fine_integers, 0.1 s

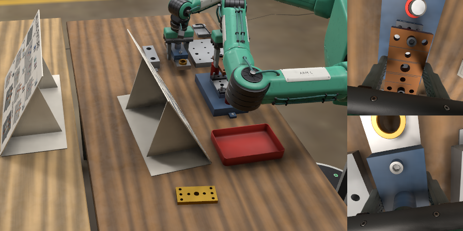R 701 -142 28, 0 0 -100, 92 39 0, 56. L 506 59 143, 0 0 -100, 92 39 0, 56. Camera 508 1461 958, 9 -79 -61, -99 -16 5
70120,-14250,2849,17299,26215,72,5598,50623,5923,14254,17292,26191,-21,5591

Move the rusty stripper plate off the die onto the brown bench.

70051,-14240,3623,17291,26201,79,4586,50514,5901,14454,17282,26184,-8,4568
